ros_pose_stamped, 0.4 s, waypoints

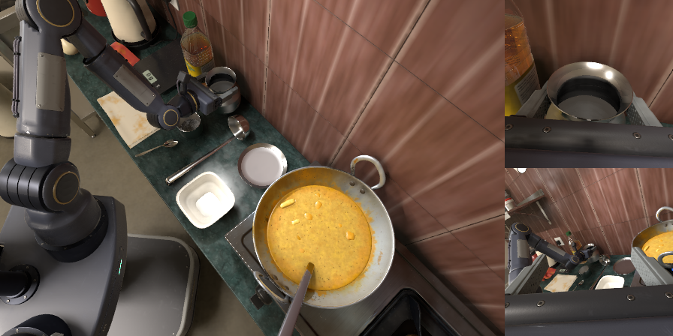R 347 -61 427, 21 97 -7, 92 -22 -33, 110. L 377 609 113, 59 76 -26, 79 -61 0, 86. Camera 520 28 841, -4 39 -92, 100 8 0
right_pose: {position: {x: 0.3475, y: -0.0612, z: 0.4268}, orientation: {x: -0.638, y: -0.358, z: -0.452, w: 0.510}}
right_gripper: {position: 0.1100}
left_pose: {position: {x: 0.3770, y: 0.6094, z: 0.1131}, orientation: {x: -0.712, y: -0.350, z: -0.548, w: 0.266}}
left_gripper: {position: 0.0859}

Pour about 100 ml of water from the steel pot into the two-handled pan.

right_pose: {position: {x: 0.3481, y: -0.0599, z: 0.4267}, orientation: {x: -0.638, y: -0.358, z: -0.453, w: 0.510}}
left_pose: {position: {x: 0.3763, y: 0.6056, z: 0.1482}, orientation: {x: -0.712, y: -0.350, z: -0.547, w: 0.266}}
left_gripper: {position: 0.0759}
